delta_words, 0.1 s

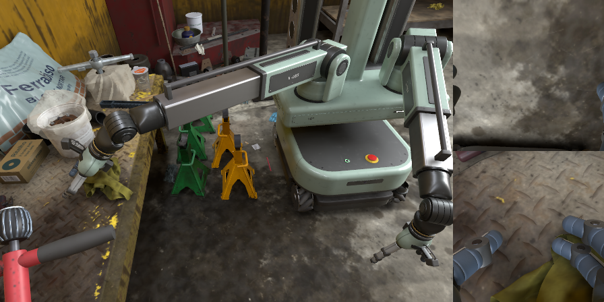R -442 546 476, -72 68 -11, -8 8 99, 51, tips 0 -33 146, 12 39 147, -12 30 147. L 499 829 389, 0 100 0, -100 0 -8, 126, tips 0 75 145, 12 -74 147, -12 -74 147. Camera 1024, -3 68 73, 100 4 0

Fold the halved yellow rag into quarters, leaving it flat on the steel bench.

R right 15 up 39 away 2 tipaway 0 open 52t500474500i500519500m500534497 L right 0 tipaway 0
